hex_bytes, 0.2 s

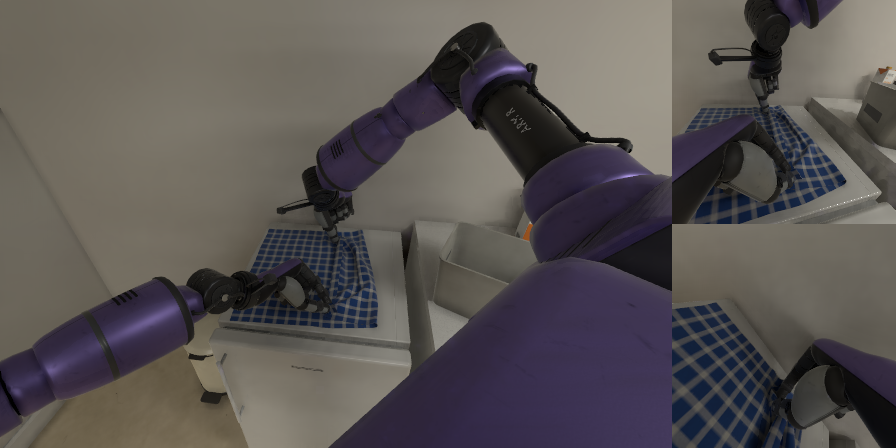R 3 692 929, 26 97 2, -1 -1 100, 0, tips 27 68 217, 29 93 218, 11 79 110, -17 75 98, -39 73 89. L -29 694 590, 68 73 -6, -9 0 -100, 0, tips 28 -76 214, 28 -101 219, 12 -79 109, -18 -75 98, -39 -73 89. Head -38 34. Camera 728, 1 57 82, 100 -1 0

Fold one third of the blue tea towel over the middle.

84780E7F280684281FFFF8008008008008008008008008008008008008008008007C77FE7D4800800800FFF800800800800800800800800800800800800800800800800800
